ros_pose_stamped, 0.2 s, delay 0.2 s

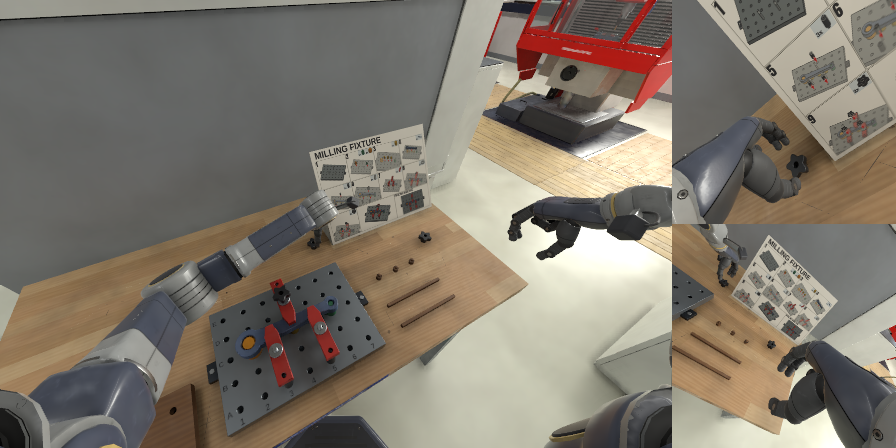R 434 -398 1092, 0 0 -100, 90 44 0, 41, tips 15 19 124, 24 74 125, 7 75 126, -10 40 66, -21 39 60. L 620 69 910, 0 0 -100, -91 -42 0, 51, tips 15 -14 124, 24 -79 125, 6 -80 125, -10 -40 66, -22 -39 60. Base. Head 0 46. Camera 115 -2 1481, 70 0 -72, 0 -100 0
right_pose: {position: {x: 0.4338, y: -0.3983, z: 1.0924}, orientation: {x: -0.531, y: -0.847, z: -0.002, w: 0.002}}
right_gripper: {position: 0.0405}
right_thumb: {thumb_x: 0.0154, thumb_y: 0.0189, thumb_z: 0.1245}
right_index: {index_x: 0.0242, index_y: 0.0740, index_z: 0.1251}
right_middle: {middle_x: 0.0067, middle_y: 0.0748, middle_z: 0.1258}
right_ring: {ring_x: -0.0097, ring_y: 0.0401, ring_z: 0.0659}
right_little: {little_x: -0.0210, little_y: 0.0386, little_z: 0.0599}
left_pose: {position: {x: 0.6200, y: 0.0687, z: 0.9103}, orientation: {x: -0.842, y: 0.539, z: 0.001, w: 0.000}}
left_gripper: {position: 0.0509}
left_thumb: {thumb_x: 0.0154, thumb_y: -0.0137, thumb_z: 0.1243}
left_index: {index_x: 0.0238, index_y: -0.0794, index_z: 0.1252}
left_middle: {middle_x: 0.0064, middle_y: -0.0800, middle_z: 0.1251}
left_ring: {ring_x: -0.0102, ring_y: -0.0399, ring_z: 0.0661}
left_little: {little_x: -0.0216, little_y: -0.0386, little_z: 0.0599}
base: {forward: 0.0000, left: 0.0000, turn_left: 0.000}
head: {pan: -0.003, tilt: 0.798}

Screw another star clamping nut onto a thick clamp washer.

right_pose: {position: {x: 0.4337, y: -0.3979, z: 1.0925}, orientation: {x: -0.531, y: -0.847, z: -0.002, w: 0.002}}
right_gripper: {position: 0.0408}
right_thumb: {thumb_x: 0.0155, thumb_y: 0.0190, thumb_z: 0.1245}
right_index: {index_x: 0.0242, index_y: 0.0741, index_z: 0.1250}
right_middle: {middle_x: 0.0067, middle_y: 0.0749, middle_z: 0.1258}
right_ring: {ring_x: -0.0098, ring_y: 0.0402, ring_z: 0.0655}
right_little: {little_x: -0.0207, little_y: 0.0385, little_z: 0.0598}
left_pose: {position: {x: 0.6201, y: 0.0691, z: 0.9054}, orientation: {x: -0.844, y: 0.536, z: 0.002, w: 0.001}}
left_thumb: {thumb_x: 0.0155, thumb_y: -0.0132, thumb_z: 0.1243}
left_index: {index_x: 0.0237, index_y: -0.0792, index_z: 0.1251}
left_middle: {middle_x: 0.0064, middle_y: -0.0804, middle_z: 0.1251}
left_ring: {ring_x: -0.0103, ring_y: -0.0401, ring_z: 0.0656}
left_little: {little_x: -0.0214, little_y: -0.0386, little_z: 0.0599}
base: {forward: 0.0001, left: 0.0001, turn_left: 0.000}
